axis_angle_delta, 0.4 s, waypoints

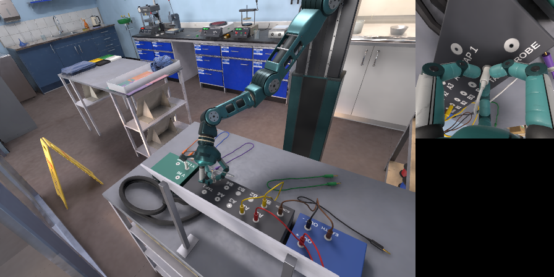R 638 -146 884, 10 20 -97, -99 -6 -11, 17, tips 0 -16 136, 15 9 136, -15 9 136. Base. Camera 1043 224 1503, -59 -54 -60, -59 79 -12

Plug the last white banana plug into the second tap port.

position: 0.0 0.0 0.0; gripper: 0.0; thumb: 0.0 0.6 -0.1; index: -0.7 -0.4 -0.2; middle: 0.7 -0.3 -0.2
base: 0.0 0.0 0.0
